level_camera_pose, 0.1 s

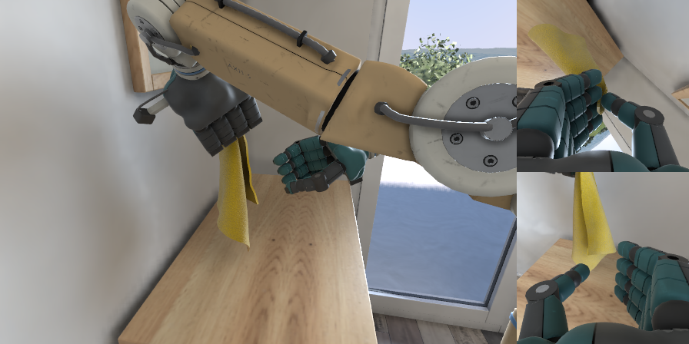R 81 283 653, -91 40 -9, -10 0 100, 45, tips 0 -37 180, 43 34 184, 14 34 184, -14 34 184, -43 34 184. L -71 137 583, 11 67 74, -59 -55 59, 0, tips 0 11 177, 43 -12 183, 14 -12 183, -14 -12 183, -43 -12 183. Camera 1423, 0 38 93, 100 0 0
R520571413409540491490500600045t500500500i500500500m500500500r500500500l500500500 L482534396511567574441445559000t500500500i500500500m500500500r500500500l500500500

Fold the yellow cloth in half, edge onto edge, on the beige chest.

Lt500499499i500501500m500501500r500502499l500501499
